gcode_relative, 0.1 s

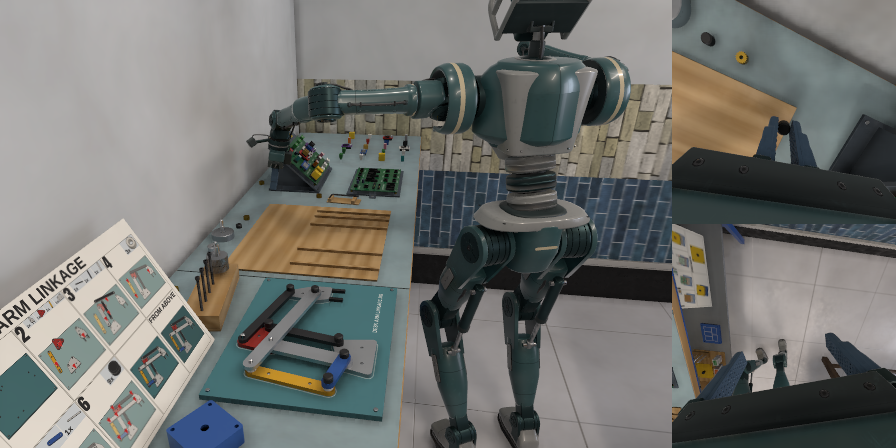R 537 -265 241, 0 0 -100, 0 -100 0, 110. L 329 671 81, 1 17 -98, 99 -14 -1, 17. Base. Camera -1225 737 652, 89 -15 -42, -17 -98 -1

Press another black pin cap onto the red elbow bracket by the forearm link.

T2 G91 G1 X0.0 Y0.0 Z0.0 A0.0 B0.0 C0.0 S8.9
M100 (base) -2.6 1.5 1.2
